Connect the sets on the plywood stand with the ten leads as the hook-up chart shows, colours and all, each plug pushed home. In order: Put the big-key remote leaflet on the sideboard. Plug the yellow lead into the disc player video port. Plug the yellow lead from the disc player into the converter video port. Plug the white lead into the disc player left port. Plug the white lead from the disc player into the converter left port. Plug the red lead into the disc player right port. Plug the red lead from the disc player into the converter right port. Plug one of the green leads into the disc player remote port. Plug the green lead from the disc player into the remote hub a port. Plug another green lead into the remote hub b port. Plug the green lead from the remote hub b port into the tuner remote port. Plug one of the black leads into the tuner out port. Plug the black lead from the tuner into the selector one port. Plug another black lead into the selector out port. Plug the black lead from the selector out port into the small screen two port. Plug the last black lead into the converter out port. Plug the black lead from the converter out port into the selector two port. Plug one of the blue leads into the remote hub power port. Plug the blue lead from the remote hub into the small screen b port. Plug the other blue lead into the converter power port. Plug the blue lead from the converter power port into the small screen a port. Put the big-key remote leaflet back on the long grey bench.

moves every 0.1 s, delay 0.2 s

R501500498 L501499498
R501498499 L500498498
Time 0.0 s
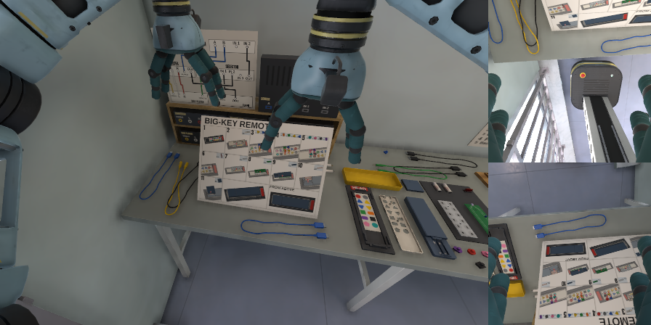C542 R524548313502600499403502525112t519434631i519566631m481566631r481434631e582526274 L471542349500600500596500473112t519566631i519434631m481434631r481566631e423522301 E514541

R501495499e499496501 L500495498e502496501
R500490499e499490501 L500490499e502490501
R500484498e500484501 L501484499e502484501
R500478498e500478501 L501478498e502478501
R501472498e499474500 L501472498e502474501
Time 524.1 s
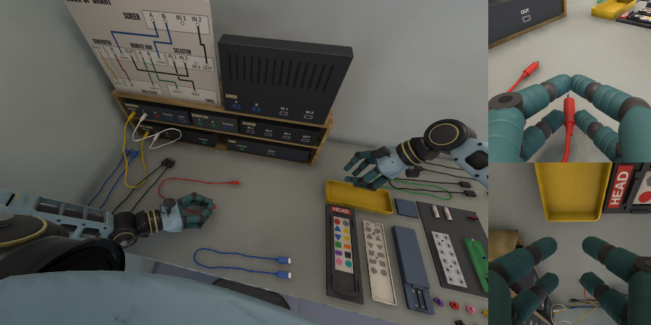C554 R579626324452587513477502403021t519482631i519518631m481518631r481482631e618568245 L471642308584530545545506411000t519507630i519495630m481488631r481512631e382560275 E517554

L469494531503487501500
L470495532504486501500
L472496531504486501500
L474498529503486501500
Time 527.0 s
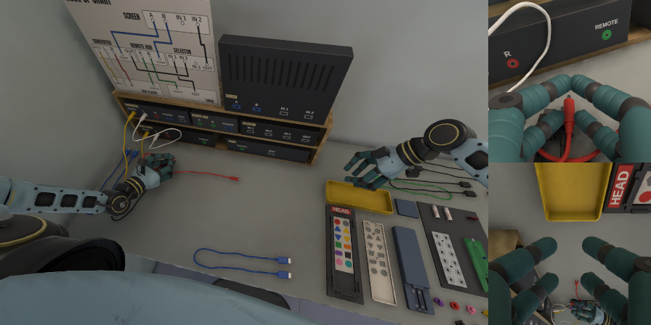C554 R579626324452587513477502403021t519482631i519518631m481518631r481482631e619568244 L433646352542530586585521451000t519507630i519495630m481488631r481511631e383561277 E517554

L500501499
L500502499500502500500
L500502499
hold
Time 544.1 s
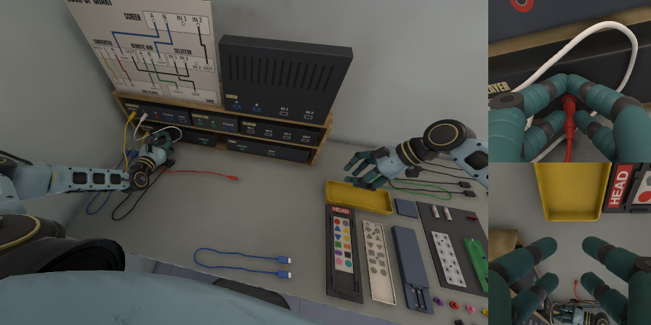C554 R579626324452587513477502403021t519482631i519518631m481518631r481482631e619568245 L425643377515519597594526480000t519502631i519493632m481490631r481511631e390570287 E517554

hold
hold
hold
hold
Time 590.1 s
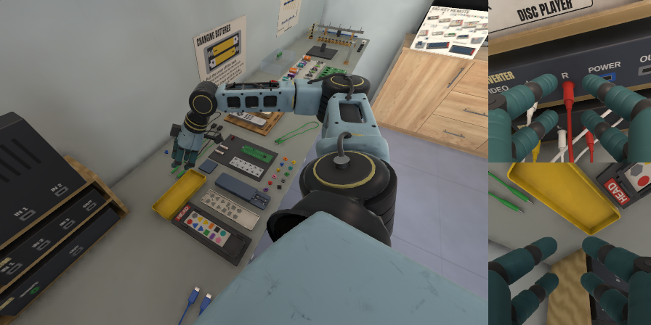C549 R452614348454589493519501402021t519482631i519518631m481518631r481482631e553558344 L342619198416524548553526581020t519518631i519482631m481482631r481519631e424554126 E446549

R523498521499523499500 L507497495
R524498522500523499500 L508496495
R526498521500523499500 L508496495
R527497521500523499500 L508496496
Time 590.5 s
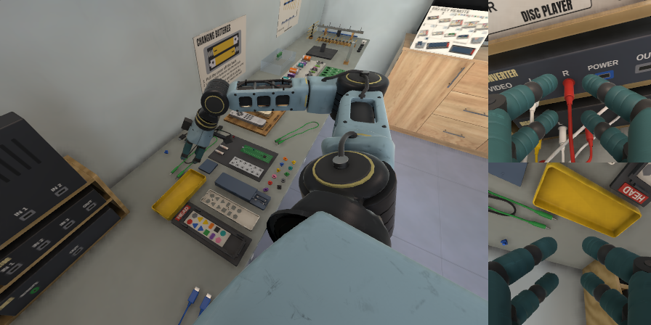C549 R459614356455589505490501401021t519482631i519518631m481518631r481482631e561555341 L344618196416524548553526581020t519518631i519482631m481482631r481519631e427552124 E446549

R527497521500523499500 L508496496
R527498522500523499500 L508495496
R527498522500523499500 L508495497
R528498522500523499500 L508496496
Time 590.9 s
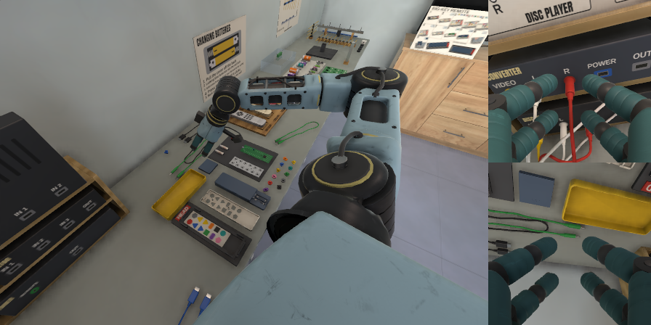C549 R466613362458589515468501405021t519482631i519518631m481518631r481482631e565553339 L346617195416524548553526581020t519518631i519482631m481482631r481519631e428552123 E446549

R529498522500523499500 L509496495
R527499520500522499500 L509496495
R520499514500516499500
R512499508 L504498498
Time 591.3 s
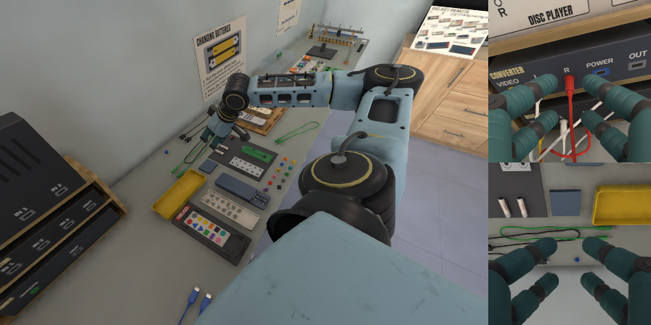C549 R476613371465590526442501418021t519482631i519518631m481518631r481482631e570550336 L349615194416524548553526581020t519518631i519482631m481482631r481519631e431550122 E446549

R505499503500504500500
hold
hold
hold
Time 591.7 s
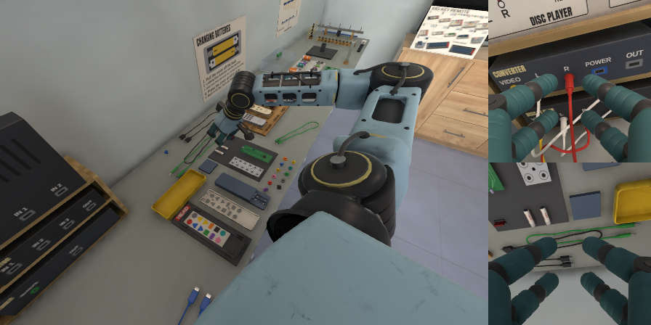C549 R479613374468590529434501425021t519482631i519518631m481518631r481482631e570550335 L350615194416524548553526581020t519518631i519482631m481482631r481519631e431549122 E446549

R511500507500507500500 L504498499
R520500514500514499500 L506497498
R527500519500520499500 L508496497
R529499520500522499500e506500496 L510496496
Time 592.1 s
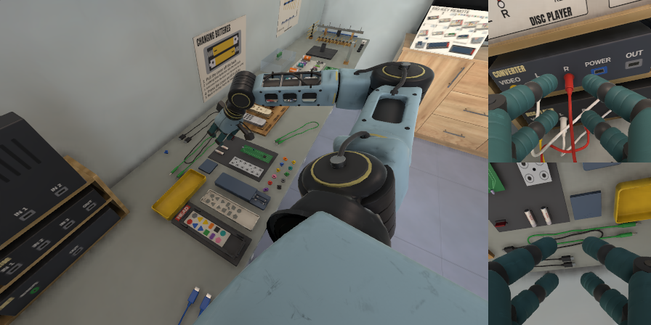C549 R481613376469590530431501428021t519482631i519518631m481518631r481482631e571549335 L351615193416524548553526581020t519518631i519482631m481482631r481519631e432549121 E446549

R529499519500523499500 L510496496
R528500519500523499500 L510497496
R527501520500524499500 L510496496501502499500
R527501520501524500500 L510496495502503498500
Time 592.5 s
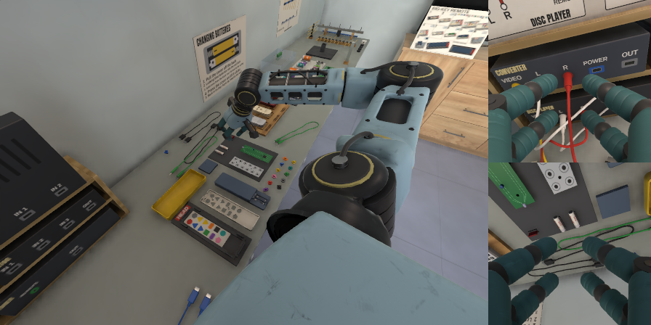C549 R488613382477591536418501443021t519482631i519518631m481518631r481482631e573549333 L353614193416524548553526581020t519518631i519482631m481482631r481519631e434548121 E446549

R527503519502523500500 L510495496502503497500
R527505519502523500500 L510495496502503497500
R527507519502523499500 L511495496502504497500
R528509519502523499500 L511495496503504497500e515496495
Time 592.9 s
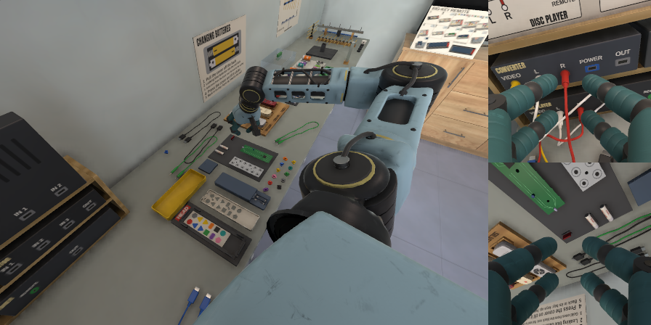C549 R497613389487590541406502467021t519482631i519518631m481518631r481482631e574548333 L356612191417525550555524580020t519518631i519482631m481482631r481519631e437546119 E446549

R527510519502523499500 L512496496503504496500e516497495
R527511518502523499500 L511495496503503497500
R526512517502523500500 L512496496502503497500
R526513517502524500500 L513496497502504497500
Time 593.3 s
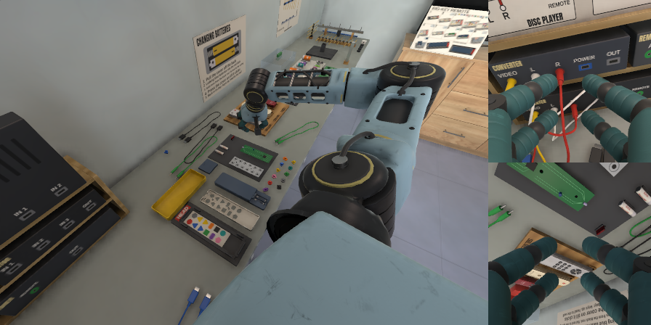C549 R505616396499590544400503491021t519482631i519518631m481518631r481482631e573549333 L360611191420526554559520578020t519518631i519482631m481482631r481519631e442545118 E446549

R526515517502524500500 L513495497502504496500
R527517517502523499500 L514495497503504496500
R527518517502523499500 L514495497503503497500
R527519517502523499500 L514496497503503497500
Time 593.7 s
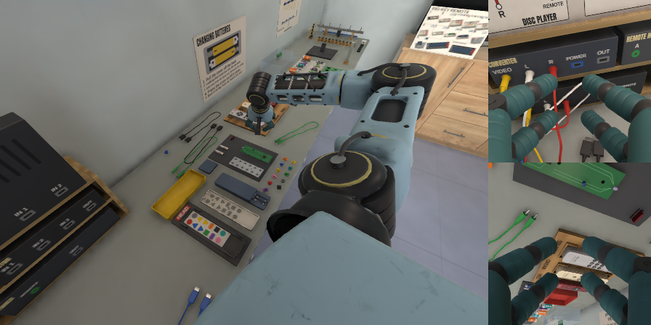C549 R515621403512589544402503521021t519482631i519518631m481518631r481482631e571550335 L364610190424528558563515576020t519518631i519482631m481482631r481519631e447542117 E446549

R526518517502523500500 L514497498502504497500
R525518517502523500500 L513497498502504496500
R525518517502523499500 L513496498502504497500
R525519517502523499500 L514495498503504497500
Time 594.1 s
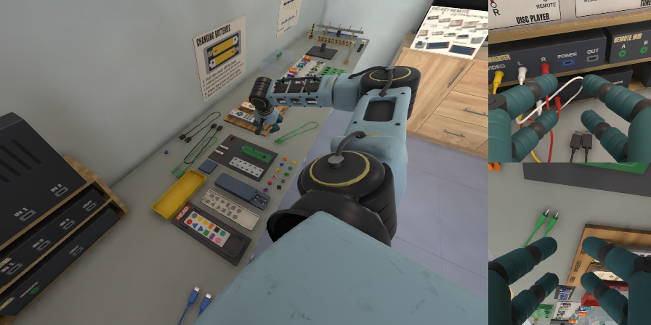C549 R523627408522588542409503542021t519482631i519518631m481518631r481482631e568552337 L368608189426529561566511574020t519518631i519482631m481482631r481519631e450541116 E446549

R525520517502523499500 L514495498503504497500e509490501
R525520516502523500500 L514495498503503497500
R522518514502519500500 L513496498502503497500
R518514512501515500500 L511497499
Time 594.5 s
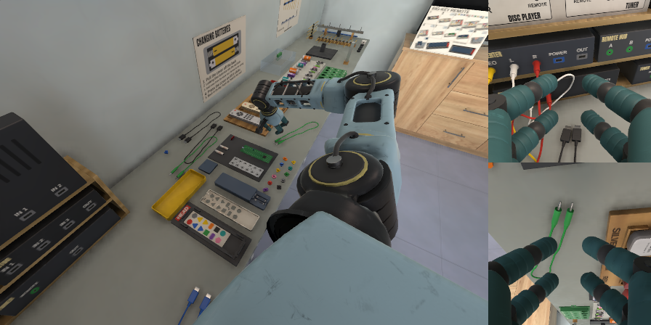C549 R532634415534587535425503566021t519482631i519518631m481518631r481482631e562557340 L373607189431530565570506571020t519518631i519482631m481482631r481519631e454536117 E446549

R511509508501509500500 L507498499501502498500
R506504504501505500500
hold
hold
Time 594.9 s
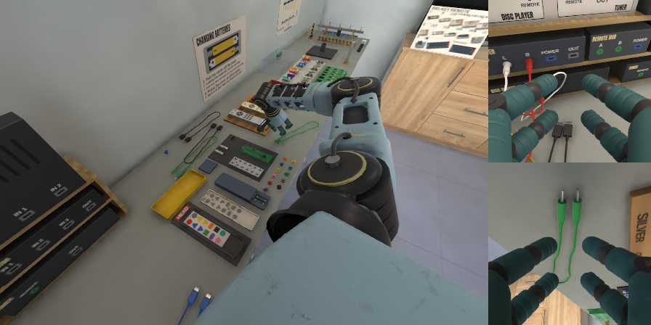C549 R538638419539587530436502577021t519482631i519518631m481518631r481482631e558560342 L376606188433531567571504570020t519518631i519482631m481482631r481519631e455534117 E446549

hold
R500499499
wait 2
R500499499
L500501498
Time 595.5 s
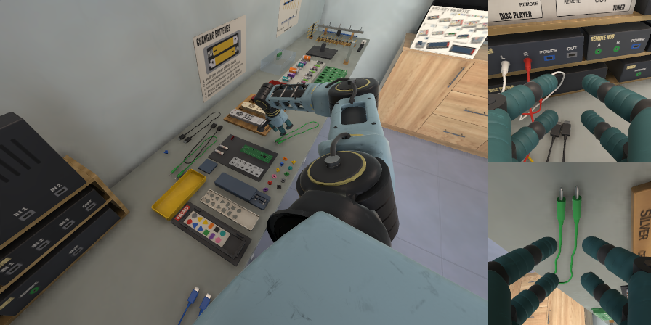C549 R538638419539587530438501578021t519482631i519518631m481518631r481482631e558560342 L376606188433531568572503569020t519518631i519482631m481482631r481519631e455533117 E446549

R500499499
hold
R500499499
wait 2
R507499502501499499500i500499500r500501500
R514499506502499498500m500498500r500501500
R524499511503498496500t500504499i500494498m500493498r500505499
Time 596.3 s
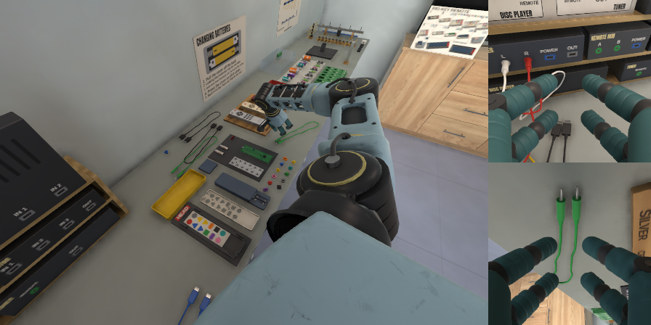C549 R538638419539587530438501578021t519482631i519518631m481518631r481482631e558560342 L376606188433531568572503569020t519518631i519482631m481482631r481519631e454533117 E446549

R531499514504497495500t500502500i500498500m500498500r500502500
R535500516505495495500t500503499i500495499m500495498r500504499
R537500517505495495500t500499501i500501501m500501501r500499501
R537500518505495495500t500502499i500496499m500496499r500504499
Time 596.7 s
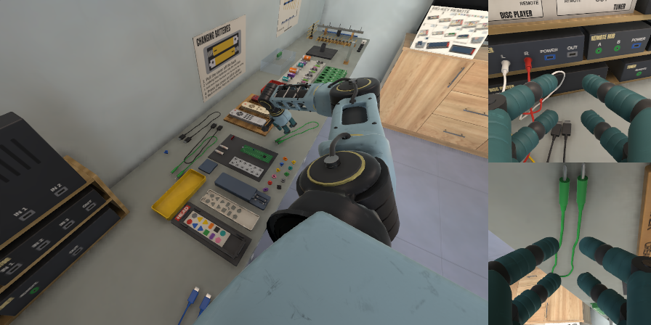C549 R544638422542585533436502577015t519484631i519515630m481514630r481485630e559560342 L376606188433531568572503569020t519518631i519482631m481482631r481519631e454533117 E446549

R537501518505495494500t500499501i500501501m500502501r500499501
R536503519504495495500t500503499i500496499m500496499r500504499
R536506519504495496500t500499501i500501501m500501501r500499501
R535510518503495497500t500503499i500496499m500496499r500504499
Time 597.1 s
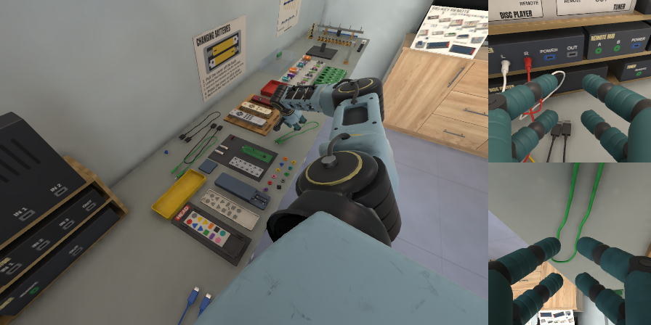C549 R556639429544580539432501573012t519485630i519513630m481513630r481486630e560560341 L376606188433531568572503569020t519518631i519482631m481482631r481519631e454534117 E446549

R534514517503496497500t500500501i500502501m500502501r500499501
R529515514503496498500
R524512511
R516507506502498499500i500501500
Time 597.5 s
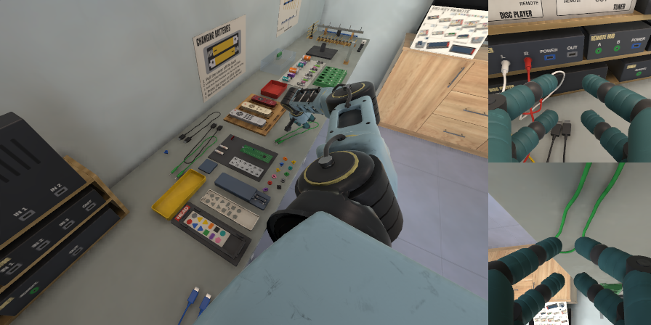C549 R567642435545577544429502570010t519486631i519512630m481511630r481488630e558563341 L376606188433531568572503569020t519518631i519482631m481482631r481519631e454533117 E446549

hold
hold
hold
R500500499
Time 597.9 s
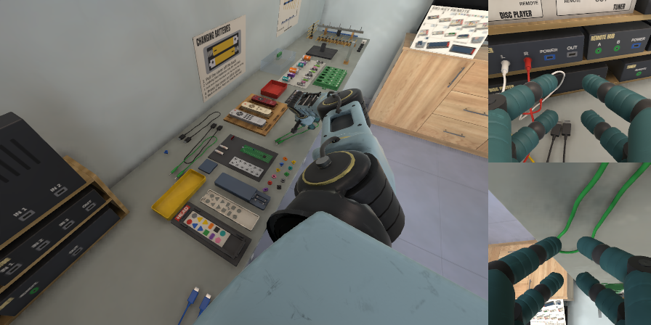C549 R573645438545576547427501568012t519486632i519514631m481514631r481486631e555567342 L376606188433531568572503569020t519518631i519482631m481482631r481519631e454533117 E446549

hold
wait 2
R500500500
R500502501
R501504502
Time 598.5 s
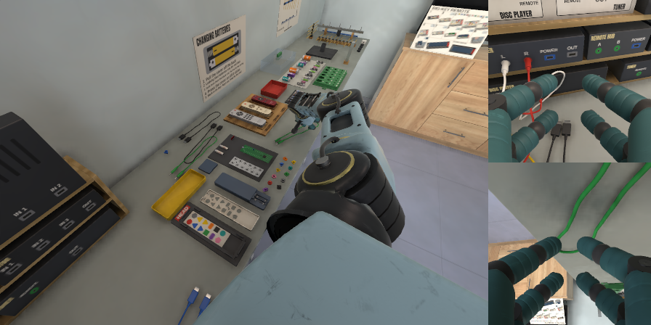C549 R573645438545576547427501568012t519486632i519514631m481514631r481486631e555567342 L376606188433531568572503569020t519518631i519482631m481482631r481519631e454534117 E446549

R501505502
R502505502
R501506501
R501506501
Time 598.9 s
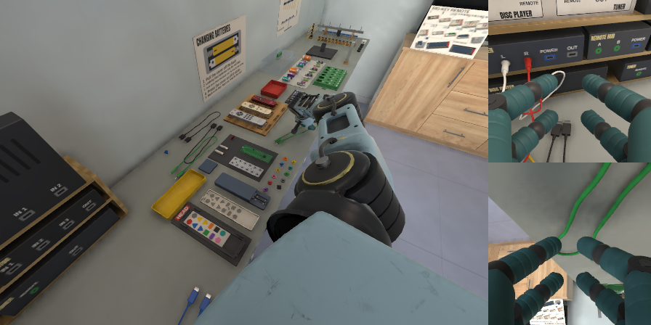C549 R573647439545576547427501568012t519486632i519514631m481514631r481486631e553569342 L376606188433531568572503569020t519518631i519482631m481482631r481519631e454533117 E446549

R501507500
R501507501
R500507501
R500506501
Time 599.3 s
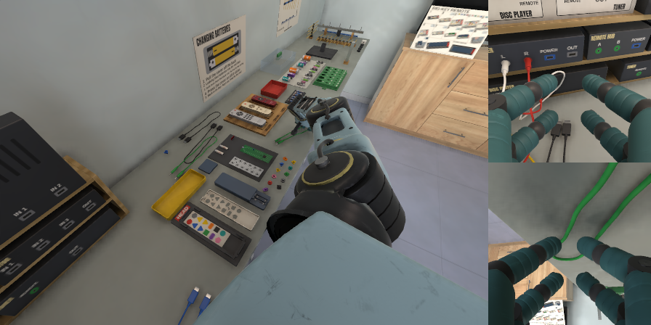C549 R574649439545576547427501568012t519486632i519514631m481514631r481486631e549573342 L376606188433531568572503569020t519518631i519482631m481482631r481519631e454534117 E446549

R501506500
hold
hold
R500499499
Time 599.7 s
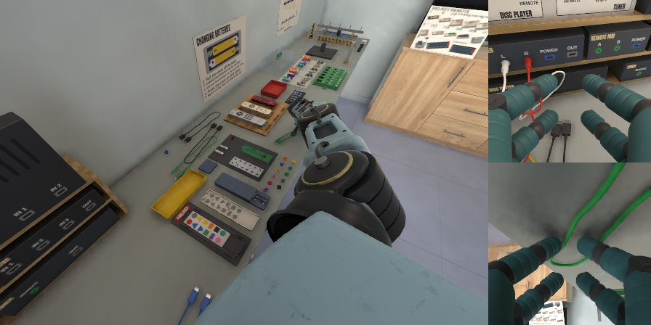C549 R574651440545576547427501568012t518486631i519514631m481514631r481486631e544577342 L376606188433531568572503569020t519518631i519482631m481482631r481519631e454534117 E446549

hold
hold
Rt500500499
hold
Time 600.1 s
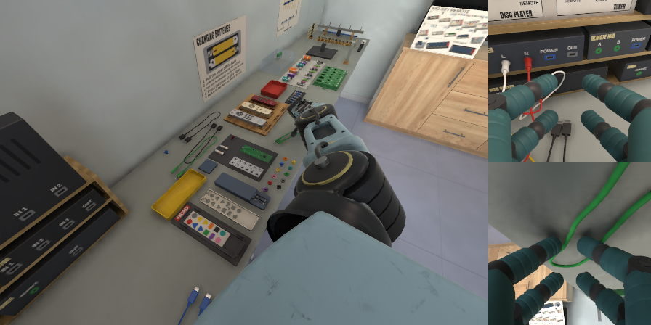C549 R574651440545576547427501568012t518486631i519514631m481514631r481486631e544576342 L376606188433531568572503569020t519518631i519482631m481482631r481519631e454534117 E446549

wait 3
R500500499t500502501i500497500m500496500r500504500
Rt500504501i500495500m500495500r500505500
Rm500494500r500506500
Rt500506500i500495500m500494500r500506500
Rt500506500i500495500m500495500r500505500
